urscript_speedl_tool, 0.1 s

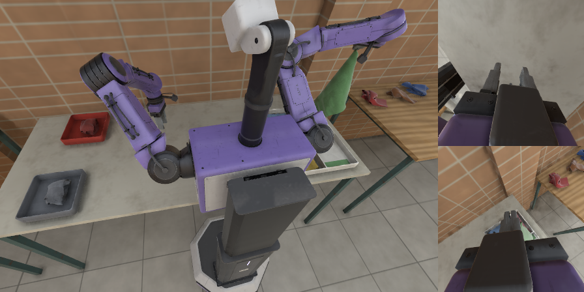R 588 350 865, 20 61 77, 96 2 -26, 2. L -260 702 738, 9 98 -15, 7 15 99, 44. Base. Camera 1667, 2 76 65, 100 -3 0

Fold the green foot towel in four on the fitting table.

speedl(in_tool([0.068, -0.085, 0.086, 0.48, 0.10, -0.26]), a=5) # right
rq_move(255) # right
speedl(in_tool([0.000, 0.000, 0.000, 0.00, 0.00, 0.00]), a=5) # left
rq_move(136) # left
set_base([0.000, 0.000, 0.00])
